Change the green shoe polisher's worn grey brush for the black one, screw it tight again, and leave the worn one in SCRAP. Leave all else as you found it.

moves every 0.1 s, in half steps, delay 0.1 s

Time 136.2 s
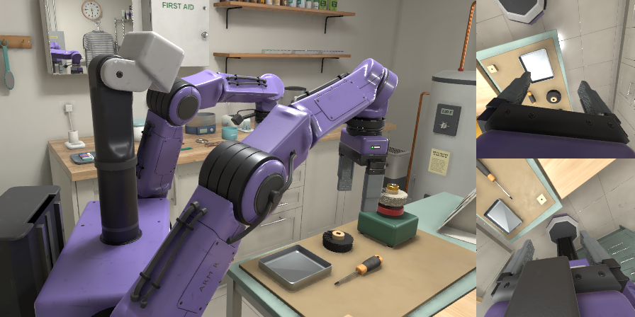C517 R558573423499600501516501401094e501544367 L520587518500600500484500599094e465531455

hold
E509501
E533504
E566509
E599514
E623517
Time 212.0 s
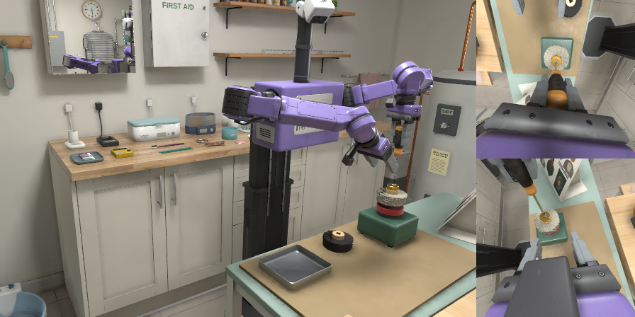C517 R617591536558571540557501418060e500542521 L635578560501600499454501589030e676533632

L502506501
L500506500
L500506500
hold
hold
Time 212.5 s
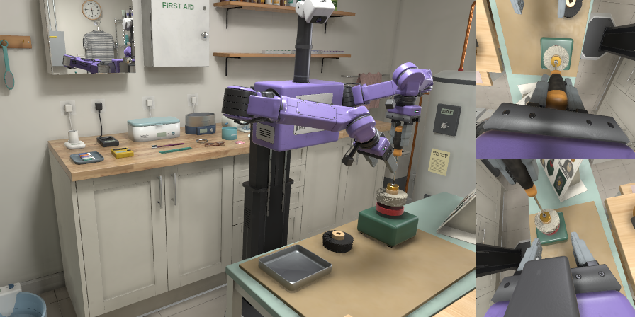C517 R617591536558571540557501418060e500542521 L635579560501600499454501589030e676534632

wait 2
L500504500
hold
L502506501
hold
L502508501
L504508497502492501500
L504508497502472501500
L503508499502452501500
L500508500501436498500
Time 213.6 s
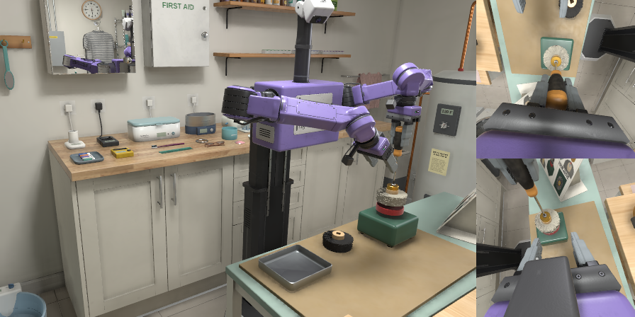C517 R617591536558571540557501418060e500542521 L635579560500600499450501586030e676533632

L500508500501430498500
L500508500501426498500
L502508501500426500500
L502508501500426500500
L502508501500426500500
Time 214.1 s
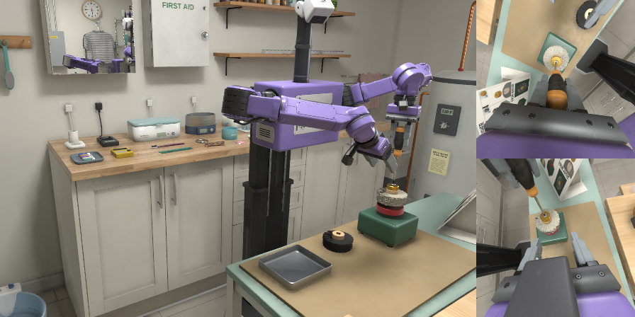C517 R617591536558571540557501418060e500542521 L635579560501600499417501556030e674527634

L501508498503426499500
L501508498503426499500
L501508498503424499500
L501508503500424500500
L501508503500426500500
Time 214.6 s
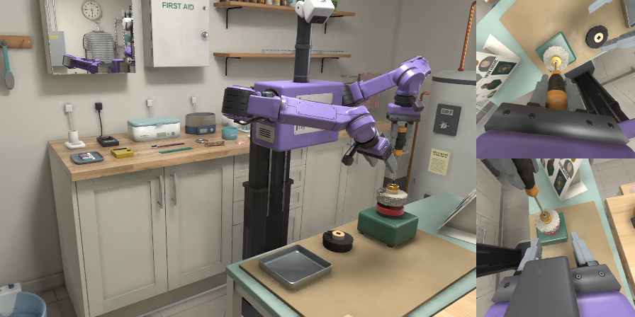C517 R617591536558571540557501418060e500542521 L635579560501600500401501514030e671521634

L501508503500426500500
L502508501502426501500
L502510501502426501500
L500508500503426499500
L500508500503426499500
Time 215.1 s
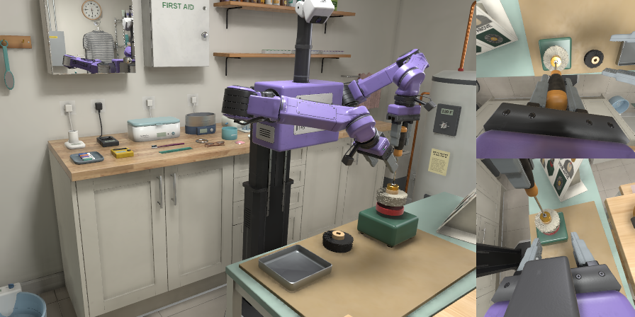C517 R617591536558571540557501418060e500542521 L635579560501600500406501465030e668515636

L502508501502424501500
L502508501502424501500
L502510501502424501500
L502508501502426501500
L502508501502426501500
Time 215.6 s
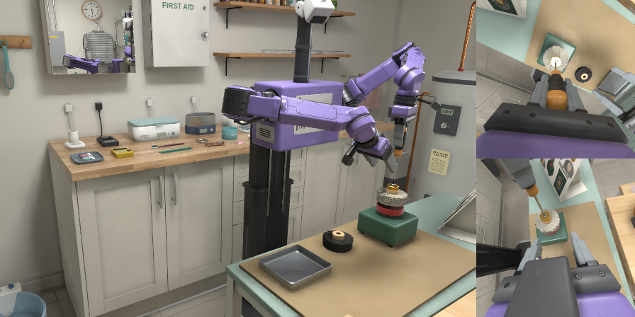C517 R617591536558571540557501418060e500542521 L635579560501600500435501424030e664509637

L502508501502426501500
L498508499503426499500
L498508499503426499500
L502508501502426501500
L502508501502426501500
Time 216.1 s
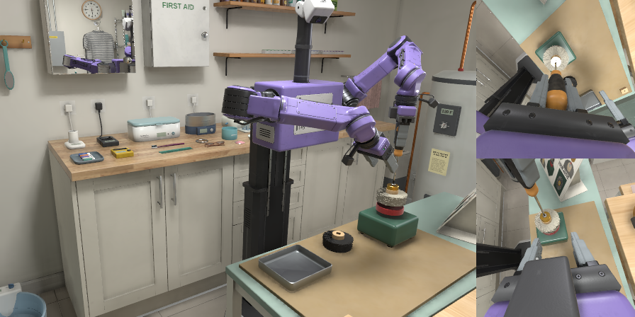C517 R617591536558571540557501418060e500542521 L635579560500600501484501401030e658504637

L502508501502426501500
L502510501502424501500
L501508503500424500500
L501504503500434500500
L501498503500460500500
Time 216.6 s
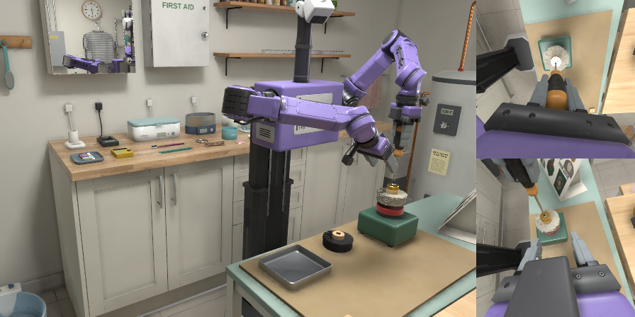C517 R617591536558571540557501418060e500542521 L635579560499600501529501404030e652499638

L499498497503484499500
L499498497503502499500
L498496499
L499494502500506500500
L499494502
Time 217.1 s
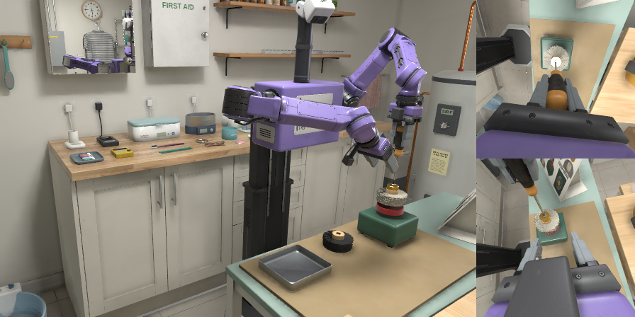C517 R617591536558571540557501418060e500542521 L635579560500600501548501412030e649497638

L500494500
L500494500
hold
hold
hold
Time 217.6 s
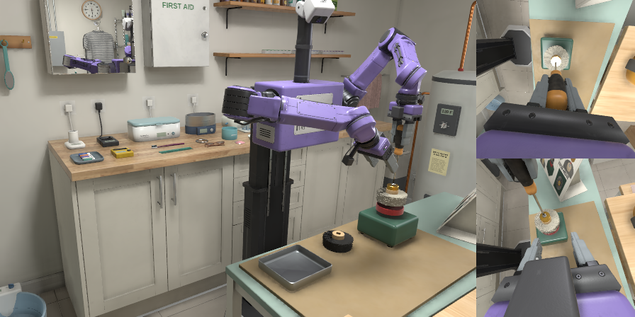C517 R617591536558571540557501418060e500542521 L635578560499600501546501411030e649497638

hold
hold
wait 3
L499498502498514499500
L499498502498546499500
L500498500500580500500
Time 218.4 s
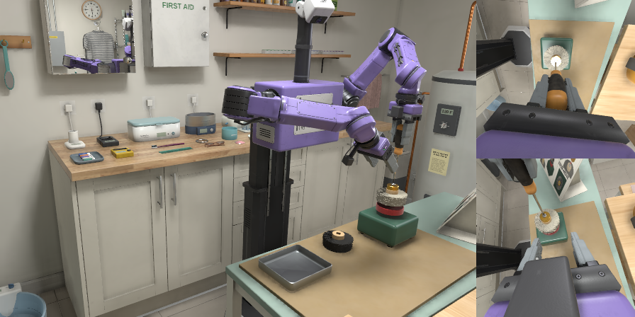C517 R617591536558571540557501418060e500542521 L634578560500600501543501410030e649497638

L499500502500602500500
L500500500500612500500
L500500500500614500500
L500500500500616500500e549544496
L500500500500616500500
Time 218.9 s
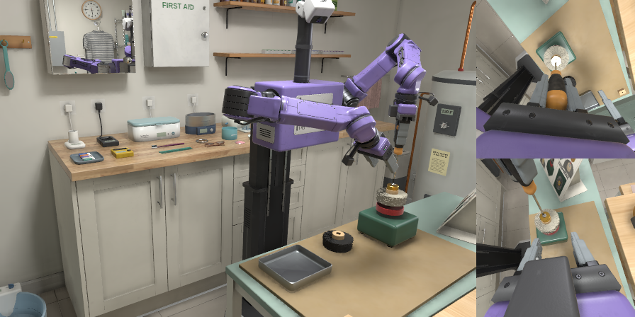C517 R617591536558571540557501418060e500542521 L635578561500600501483501402030e657502638

L500500500500616500500
L502500501499616502500
L502500501499616502500
L500500500500616500500
L500500500500616500500e533548492
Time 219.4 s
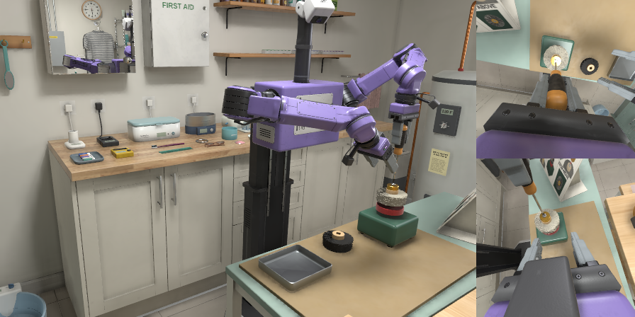C517 R617591536558571540557501418060e500542521 L635578560501600500417501444030e665511637

L500500500500618500500
L500500500500618500500
L500500500500618500500
L500500500500616500500
L499498502500616500500e523548489
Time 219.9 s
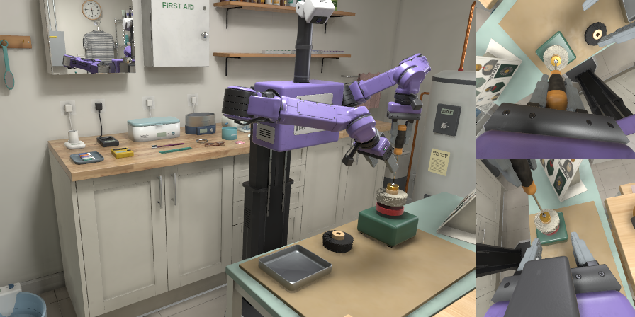C517 R617591536558571540557501418060e500542521 L635578560501600500404501528030e671520635

L499498502500616500500
L501500498502618501500e523562485
L501500498502604501500e521570481
L502500501500570500500
L503500499500536500500
